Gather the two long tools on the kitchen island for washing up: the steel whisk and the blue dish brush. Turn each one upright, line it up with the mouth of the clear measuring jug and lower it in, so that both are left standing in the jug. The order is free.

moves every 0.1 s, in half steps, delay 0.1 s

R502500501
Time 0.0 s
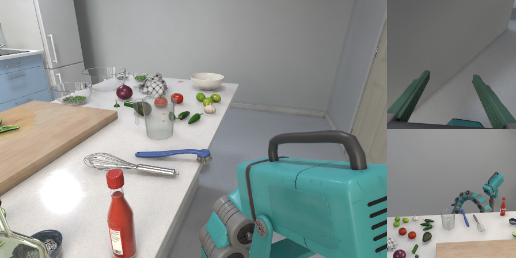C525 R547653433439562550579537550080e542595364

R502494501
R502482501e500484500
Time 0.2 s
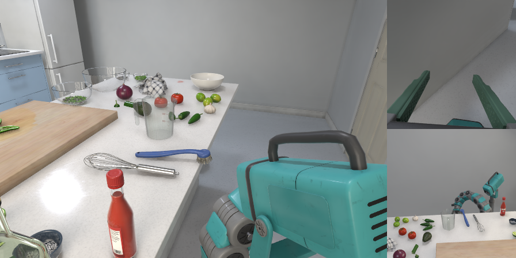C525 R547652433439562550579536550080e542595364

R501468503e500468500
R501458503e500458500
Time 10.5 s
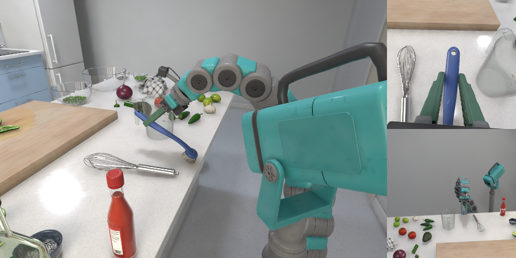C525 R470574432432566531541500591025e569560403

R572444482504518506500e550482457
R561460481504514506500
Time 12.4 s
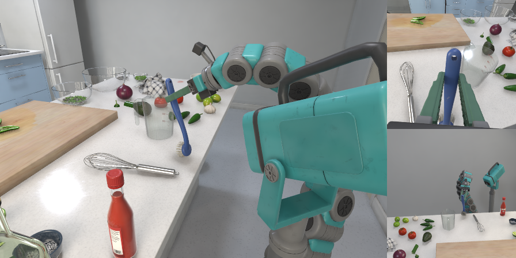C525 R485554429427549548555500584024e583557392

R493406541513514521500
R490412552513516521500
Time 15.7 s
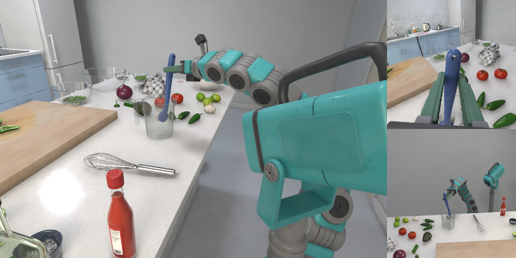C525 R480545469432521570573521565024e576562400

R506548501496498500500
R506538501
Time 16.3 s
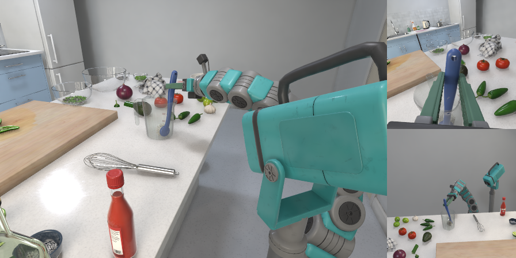C525 R482558469432522570573523564028e582567400

hold
hold
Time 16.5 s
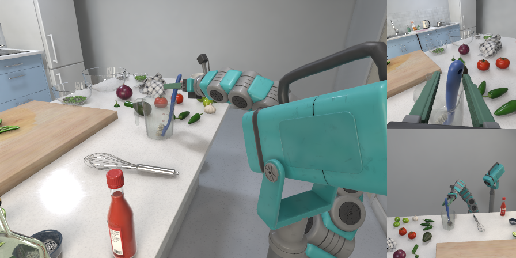C525 R482558469432522570573523564046e582567400

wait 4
R500500500
hold
hold
hold
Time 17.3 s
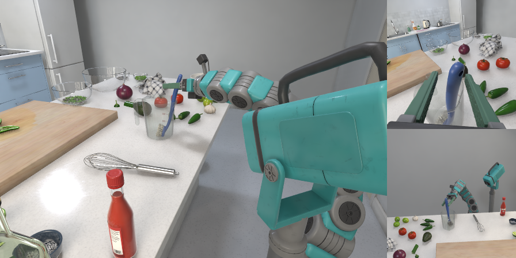C525 R482558469432522570573523564050e582567400

R515494487
R529490469500498500500
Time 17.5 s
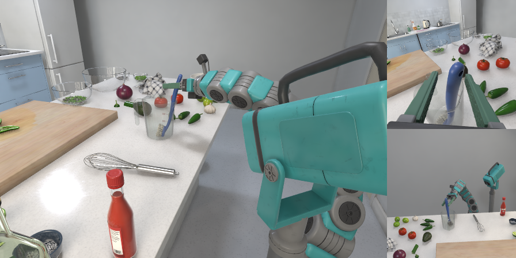C525 R482558468432522570573523564050e582567400

R540488444501490492500
R541490422504482482500e552504501
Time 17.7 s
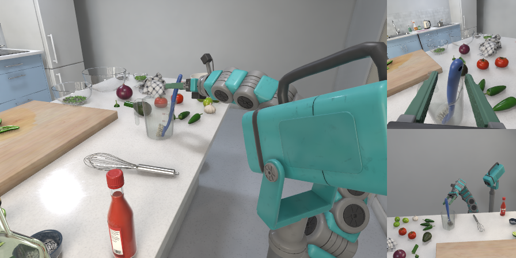C525 R487556462430523568571521567050e588567397

R529500406503478477500
R513514401499476478500
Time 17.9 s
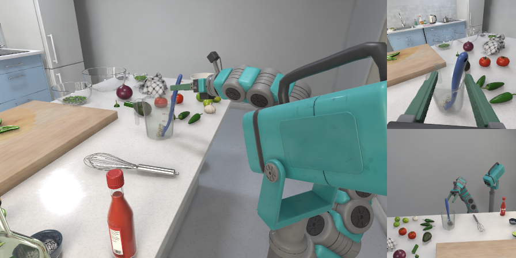C525 R490556454427526564568516571050e591568398

R495524397499474478500
R482530398501474478500
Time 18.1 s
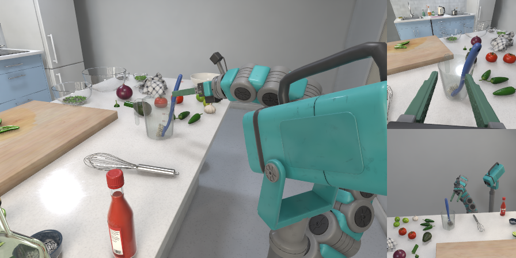C525 R491558443424532557563511577050e595567397

R473538403498474479500
R465544406497472481500
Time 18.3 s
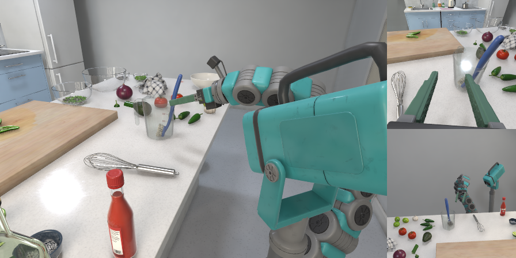C525 R489561432422537550556506583050e596567396

R458548411497470481500
R454552416498470484500
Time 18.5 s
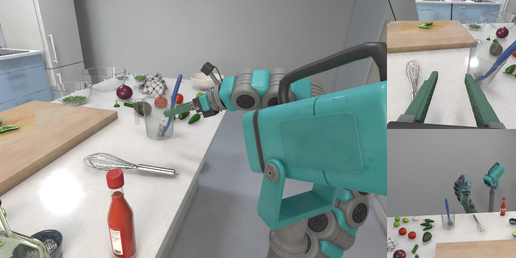C525 R483568420419544539545503589050e593566396

R448558424498470484500
R446562434498470486500
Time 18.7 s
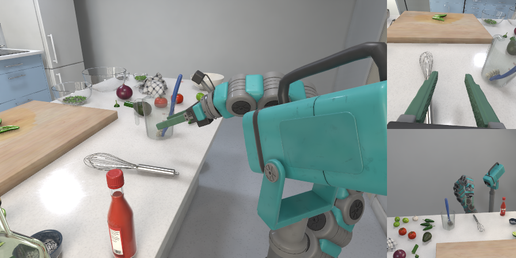C525 R478574411418549530535500594050e589567398

R445562451497472488500
R451556467496474489500
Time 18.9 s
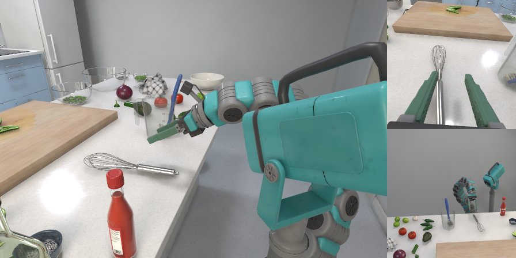C525 R472581406418553521525500597050e584568402

R462542481497480492500
R476528494498486495500
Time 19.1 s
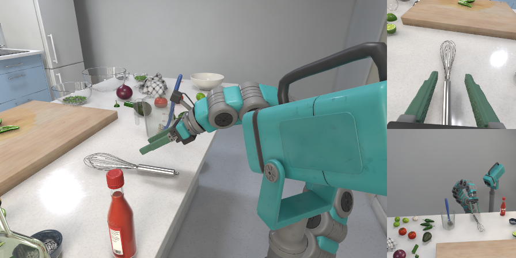C525 R467586404418556514517500599050e580570406

R490514498
R496504498
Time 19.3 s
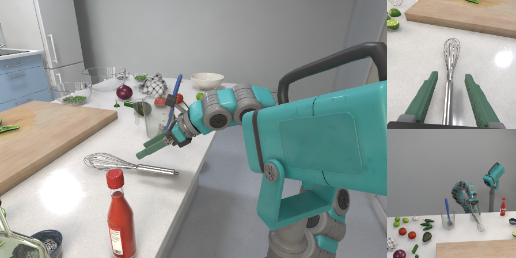C525 R466588404419557511514501599050e578571408

hold
hold
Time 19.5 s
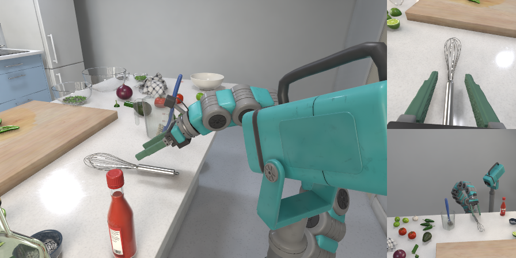C525 R466588403419557511514501599050e578571408

R502510501500500491500
R504524502499500482500e471492507
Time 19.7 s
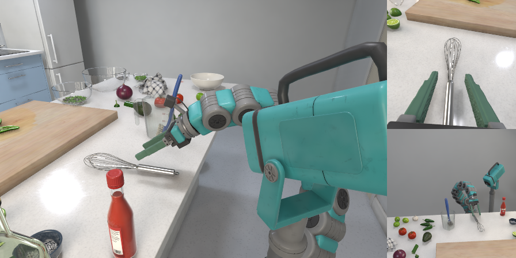C525 R466589403420559511514500599050e577570408

R502534501498500475500
R502540501497502472500
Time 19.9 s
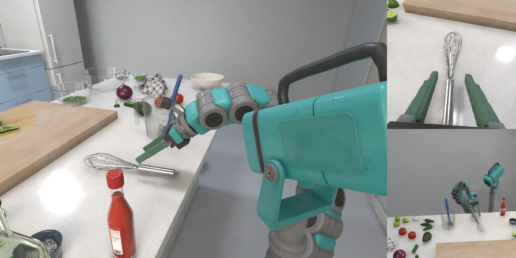C525 R466591404424564511514500599050e575570409

R503542499499502478500
R502538501499500487460
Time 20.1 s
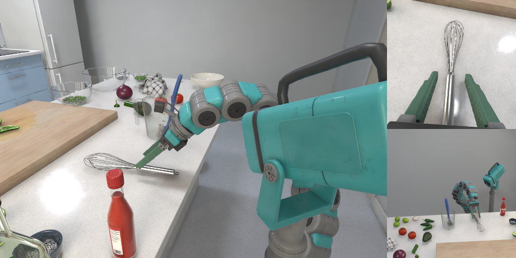C525 R466596403431571510514500599050e570569409

R501532503499500493460
R501524503501502498460
